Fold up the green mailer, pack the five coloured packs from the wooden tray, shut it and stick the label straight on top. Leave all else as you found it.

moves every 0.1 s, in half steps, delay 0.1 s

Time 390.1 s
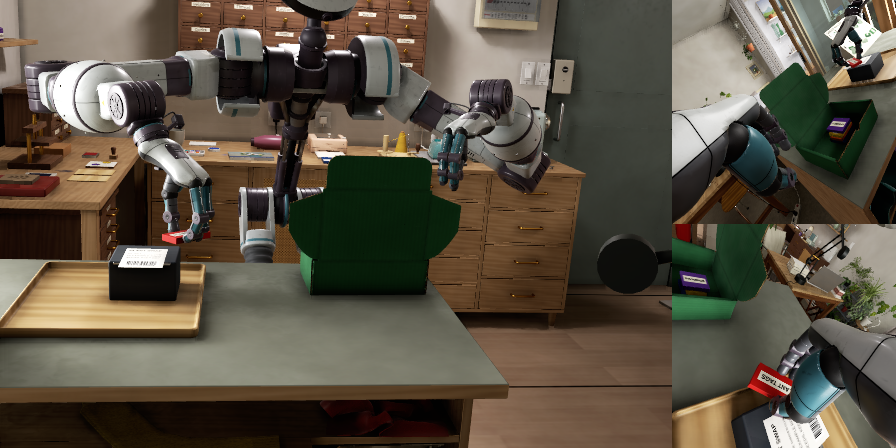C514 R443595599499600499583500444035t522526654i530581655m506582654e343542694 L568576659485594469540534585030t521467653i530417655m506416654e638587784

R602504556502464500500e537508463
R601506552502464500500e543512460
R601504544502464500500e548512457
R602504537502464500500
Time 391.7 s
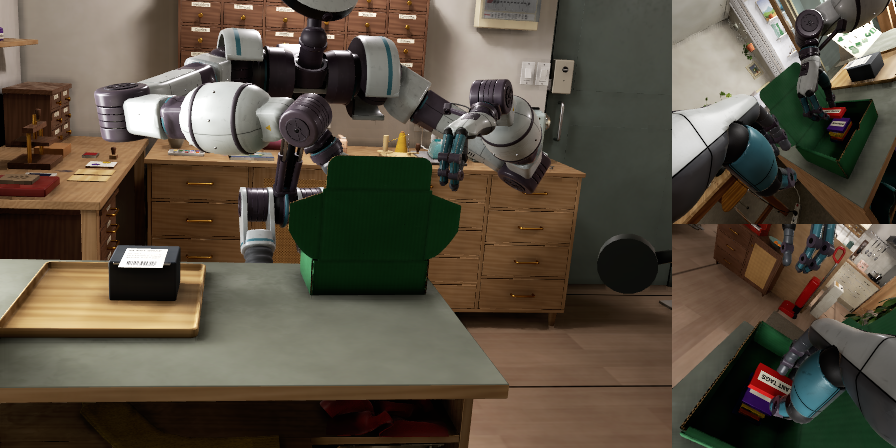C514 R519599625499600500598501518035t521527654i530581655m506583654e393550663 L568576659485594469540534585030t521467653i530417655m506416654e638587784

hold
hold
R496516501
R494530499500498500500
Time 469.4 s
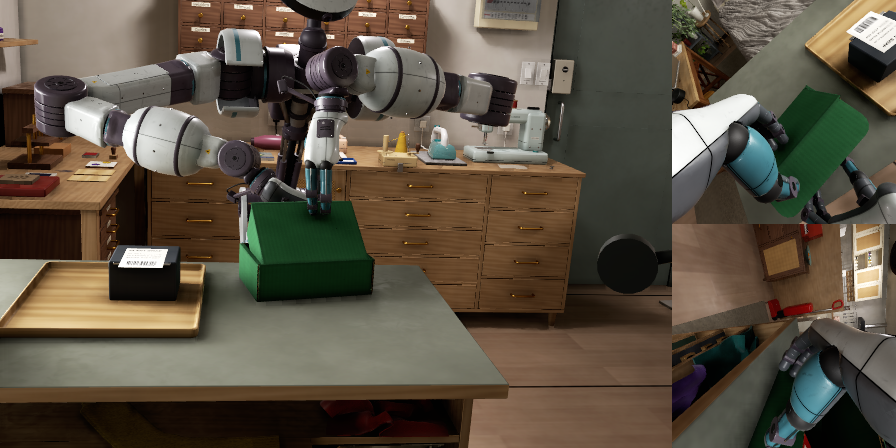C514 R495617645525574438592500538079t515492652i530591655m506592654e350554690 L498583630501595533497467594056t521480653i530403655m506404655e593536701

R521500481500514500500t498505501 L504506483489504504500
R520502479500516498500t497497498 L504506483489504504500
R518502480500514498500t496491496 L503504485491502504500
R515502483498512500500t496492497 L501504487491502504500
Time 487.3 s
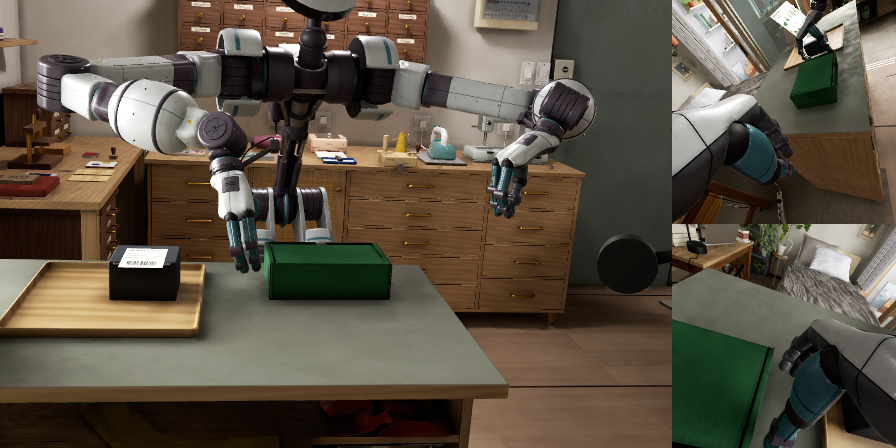C514 R470611608524597504502504400086t514485651i530591655m506592655e353539684 L596586643493600495574509566005t521455654i530429655m506430654e647546769

R543512509500502500500
R549500510500504500500
R556500513t500501500
R556500514500504500500
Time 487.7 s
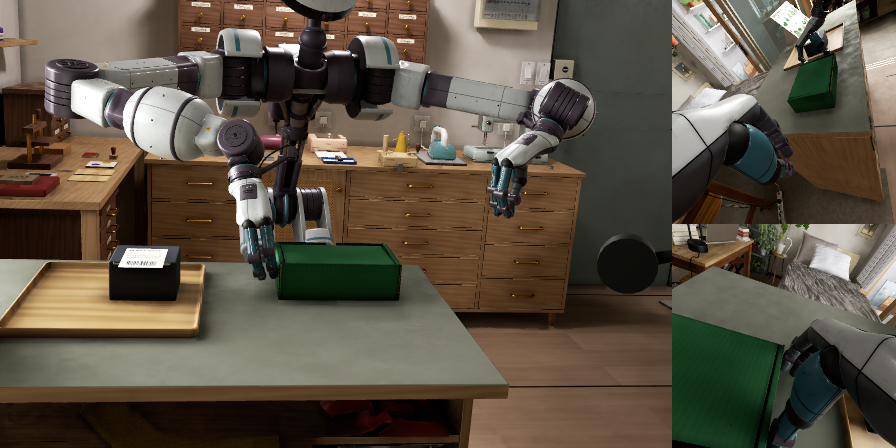C514 R479613610524597504500504400086t514485651i530591655m506592655e360541679 L596586643493600495574509566005t521455654i530429655m506430654e647546769

R556500513t501502500e543500470
R550500512500504500500t501502501
R539496510t501505502
R513484505
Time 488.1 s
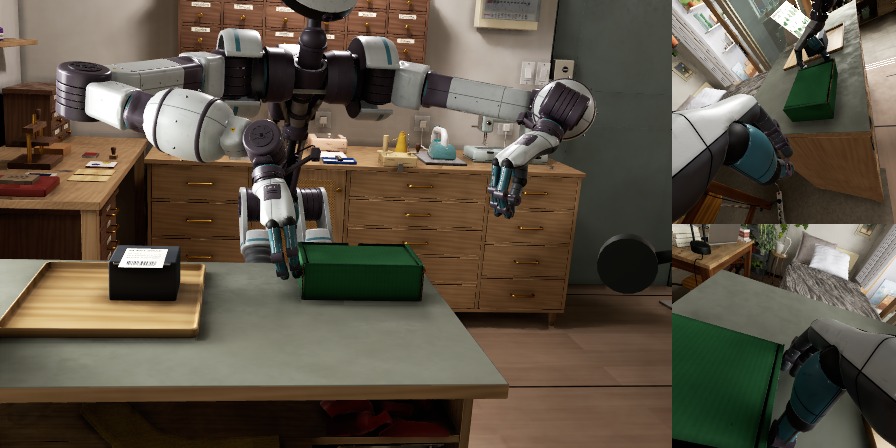C514 R489613612524597503497504400084t514487651i530591655m506592655e367541674 L596586643493600495574509566005t521455654i530429655m506430654e647546769

R490466500t501501500
R475438497t500497499e478470513
R473416500t500495499e478456513
R475396497
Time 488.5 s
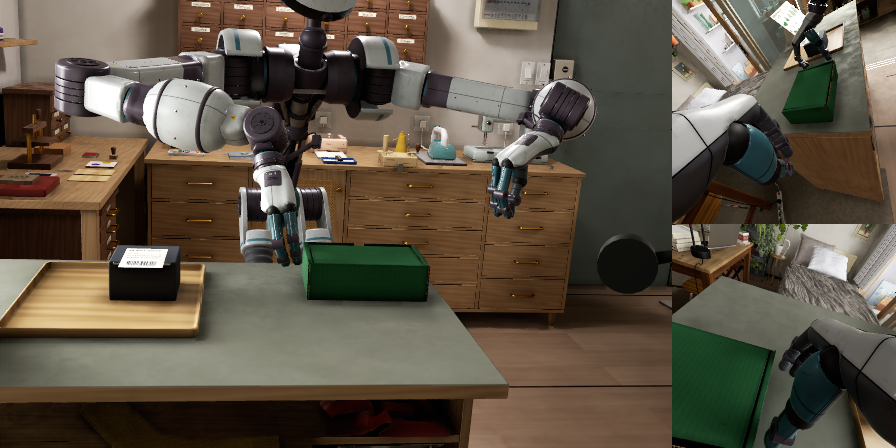C514 R486601612524597503497503400084t514487651i530591655m506592655e364536676 L596586643493600495574509566005t521455654i530429655m506430654e647546769

R477392497
R476392495
R479406496e488462511
R485430497e491466508 L500500500
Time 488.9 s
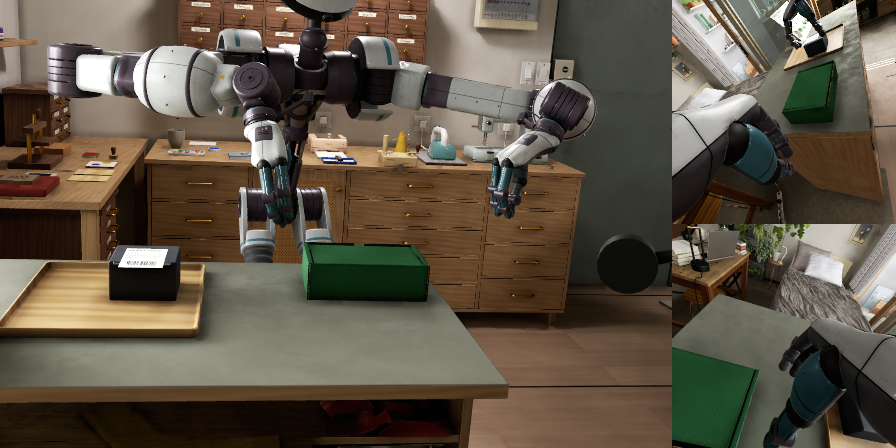C514 R481580612524597503497504400085t515486651i530591655m506592655e360528679 L596586643493600495574509566005t521455654i530429655m506430654e647546769

R491452498
R496476501
hold
hold
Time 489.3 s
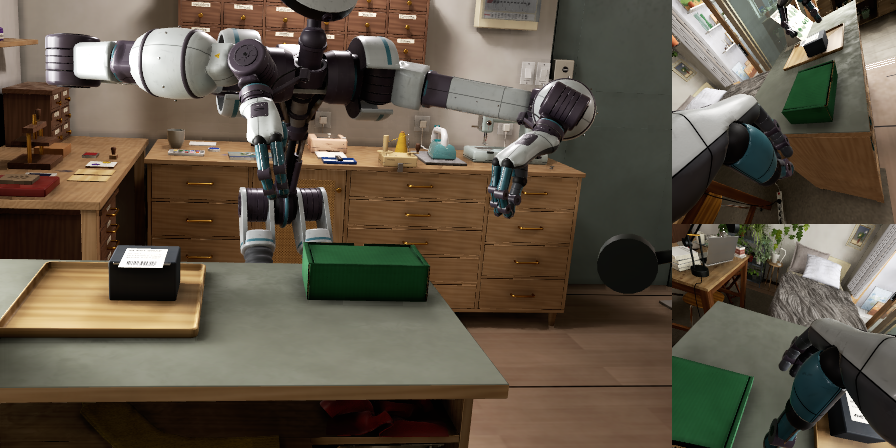C514 R480574612524597503497504400085t515486651i530591655m506592655e359525680 L596586643493600495574509566005t521455654i530429655m506430654e647546769

hold
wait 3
L500498502
hold
hold
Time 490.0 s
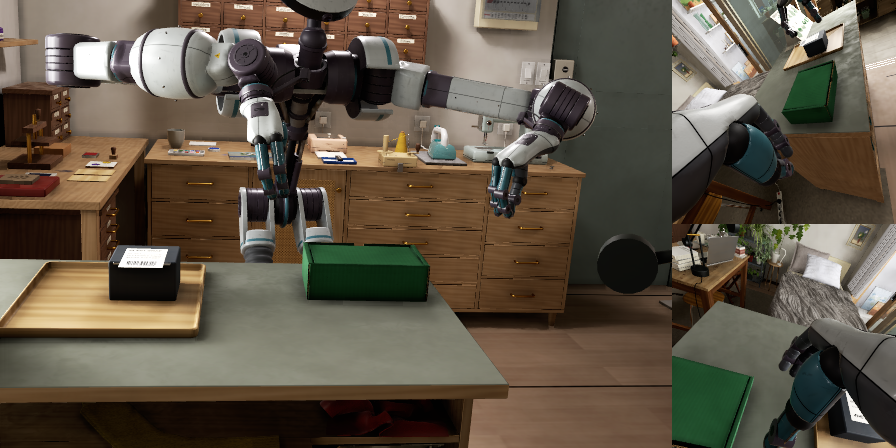C514 R480574612524597503497504400085t515486651i530591655m506592655e359525680 L596586643493600495574509566005t521455654i530429655m506430654e647546769

hold
hold
B500497500
B499492500
L498500498 B499486500
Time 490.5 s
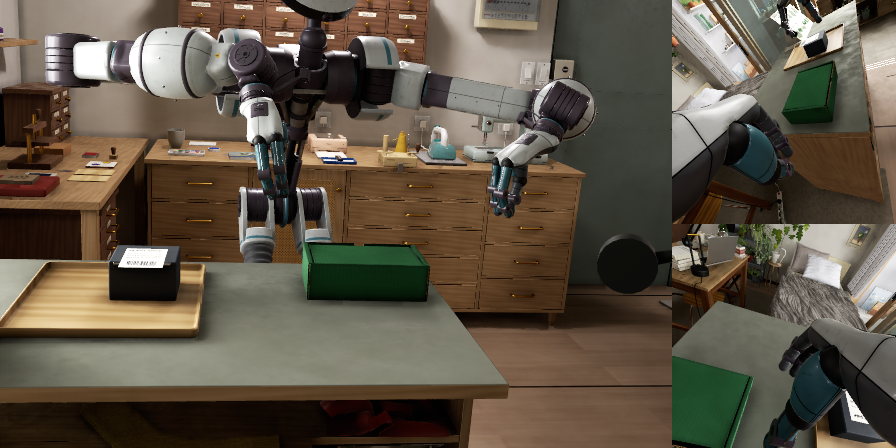C514 R480574611524597503497504400085t515486651i530591655m506592655e358525680 L596586643493600495574509566005t521455654i530429655m506430654e646546769

B498480500
B498475500
B497471501
B497468501
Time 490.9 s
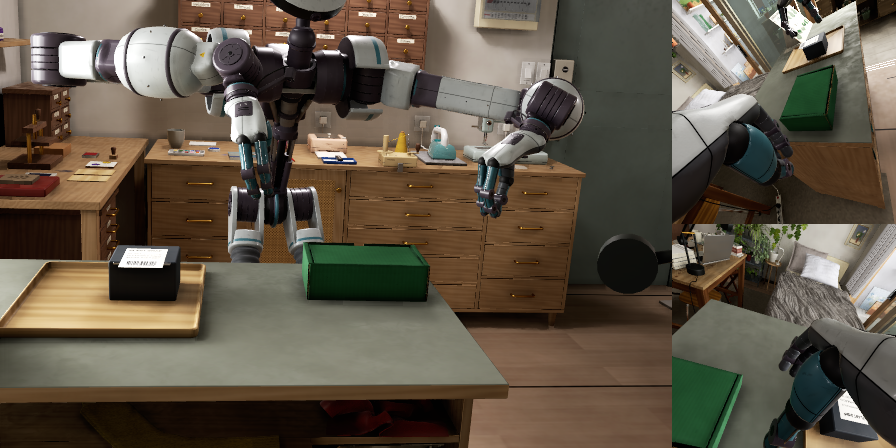C514 R470574610524597503497504400085t515486651i530591655m506592655e349525678 L586586641493600495574509566005t521455654i530430655m506430654e636546767

B497465501
B497463500
B497461500
B496461500
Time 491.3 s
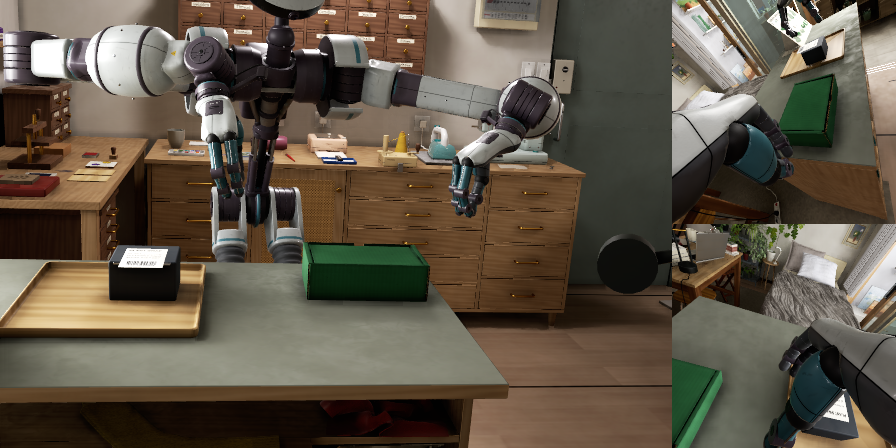C514 R455574607524597503497504400085t515486651i530591655m506592655e334525675 L571586638493600495574509567005t521455654i530430655m506430654e621546765

B496463500
B497465500
B497468501
R504500499 B498472501
